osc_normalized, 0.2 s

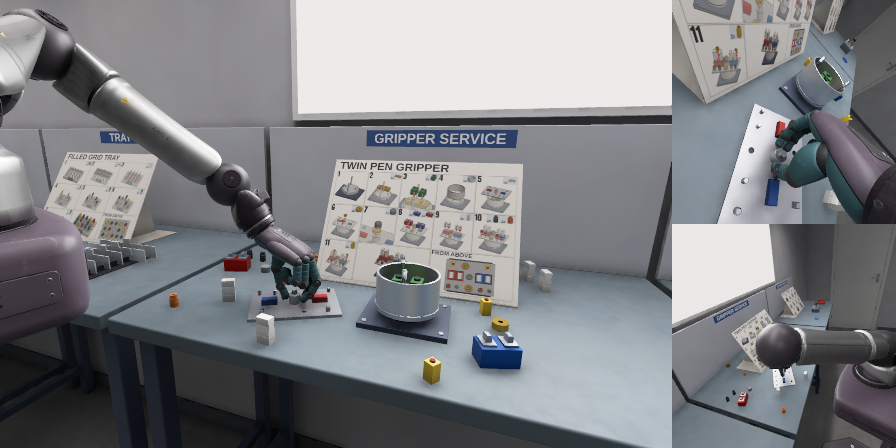R 493 -4 26, -1 0 -100, 49 -87 0, 22, tips 15 29 125, 24 65 126, 6 66 125, -10 41 66, -22 39 60. Base. Camera 35 -445 311, 78 58 -23, 60 -80 1

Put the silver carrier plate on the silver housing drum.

[0.000, 0.000, -0.015, 0.000, 0.000, 0.000, 0.73, 0.000, 0.015, -0.006, 0.000, -0.028, -0.003, 0.000, -0.026, 0.000, 0.000, 0.000, 0.000, 0.000, 0.000, 0.000, 0.000, 0.000, 0.000]
